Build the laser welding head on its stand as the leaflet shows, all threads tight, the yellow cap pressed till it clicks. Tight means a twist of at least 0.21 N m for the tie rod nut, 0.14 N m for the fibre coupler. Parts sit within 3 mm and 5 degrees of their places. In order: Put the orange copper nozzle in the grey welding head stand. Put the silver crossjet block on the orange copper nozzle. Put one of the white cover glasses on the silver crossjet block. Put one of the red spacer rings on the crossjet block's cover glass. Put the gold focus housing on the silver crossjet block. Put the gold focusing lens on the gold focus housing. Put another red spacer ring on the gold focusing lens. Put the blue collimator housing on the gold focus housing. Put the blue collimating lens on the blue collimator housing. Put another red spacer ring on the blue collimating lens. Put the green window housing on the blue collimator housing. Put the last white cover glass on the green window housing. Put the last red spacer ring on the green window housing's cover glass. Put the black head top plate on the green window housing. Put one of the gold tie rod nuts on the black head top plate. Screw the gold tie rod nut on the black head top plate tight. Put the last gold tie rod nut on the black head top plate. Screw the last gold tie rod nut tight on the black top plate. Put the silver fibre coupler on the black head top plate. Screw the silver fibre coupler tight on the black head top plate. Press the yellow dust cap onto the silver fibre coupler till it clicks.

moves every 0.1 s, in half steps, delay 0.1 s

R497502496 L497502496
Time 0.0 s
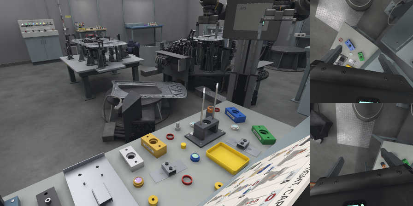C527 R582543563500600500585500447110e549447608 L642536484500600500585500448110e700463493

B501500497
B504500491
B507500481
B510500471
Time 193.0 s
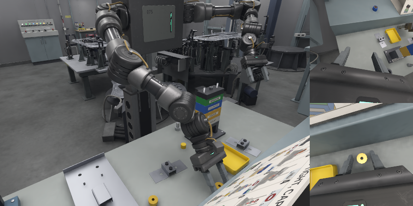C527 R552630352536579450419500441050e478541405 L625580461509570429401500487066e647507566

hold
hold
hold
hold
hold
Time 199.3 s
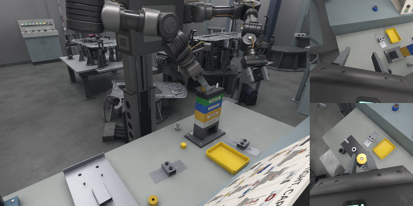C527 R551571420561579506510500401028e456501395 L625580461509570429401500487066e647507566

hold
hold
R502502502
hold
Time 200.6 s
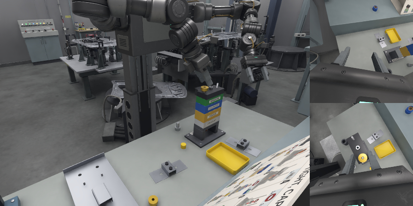C527 R550566421545587518539499408038e464491397 L625580461509570429401500487066e647507566

R496502501474422532500
R496502501469422529500
R497500496464424524500
R499500494465426518500
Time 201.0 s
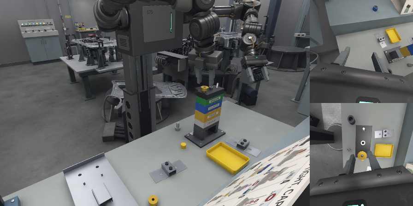C527 R549567421513598517582500443038e484479406 L626580461509570429401500487066e647507566

R501508494473434510500
R501516496485442505500e506482511
R502522498492450502500
R502524500498456500500
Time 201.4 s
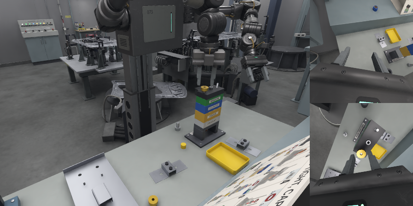C527 R548568420500600501599500488038e495473414 L626580461509570429401500487066e647507566

R502522502500460500500
R504518501500466500500
R502512502500480500500
R502506502500492500500
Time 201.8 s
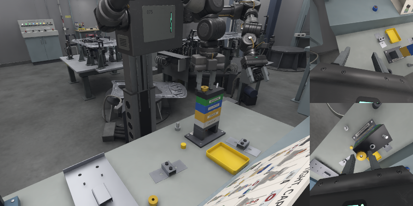C527 R548572420500600500598500518038e497473415 L625580461509570429401500487066e647507566

hold
hold
R502502502500502500478
hold
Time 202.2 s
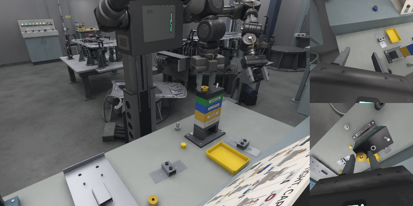C527 R548572420500600500598500522038e497474415 L625580461509570429401500487066e647507566

hold
hold
R502502502500508500500
R502502500498548500500
